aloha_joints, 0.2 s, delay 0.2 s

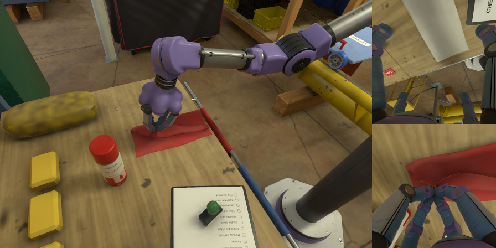R joints 53 12 50 41 -110 -90, 800 -412 63, 22 -6 -97, -44 88 -15, 1, tips 0 -12 178, 12 2 179, 0 8 180, -9 -2 180. L joints 62 -1 52 106 154 -144, 756 277 177, -2 13 -99, 24 -96 -13, 195, tips 0 110 179, 110 0 179, 0 -110 179, -110 0 179. Camera 940 45 616, -33 -57 -75, -89 46 4
[1.079, -0.025, 0.910, 1.849, 2.686, -2.505, 1.00, 0.000, 0.110, 0.179, 0.110, 0.000, 0.179, 0.000, -0.110, 0.179, -0.110, 0.000, 0.179, 0.926, 0.211, 0.866, 0.720, -1.917, -1.572, 0.00, 0.000, -0.012, 0.178, 0.012, 0.002, 0.179, 0.000, 0.008, 0.180, -0.009, -0.002, 0.180]

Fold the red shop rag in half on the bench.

[1.079, -0.024, 0.911, 1.849, 2.687, -2.506, 1.00, 0.000, 0.110, 0.179, 0.110, 0.000, 0.179, 0.000, -0.110, 0.179, -0.110, 0.000, 0.179, 0.961, 0.142, 0.756, 0.549, -1.801, -1.675, 0.00, 0.000, 0.010, 0.163, -0.022, 0.000, 0.154, 0.000, -0.028, 0.153, 0.026, 0.000, 0.153]
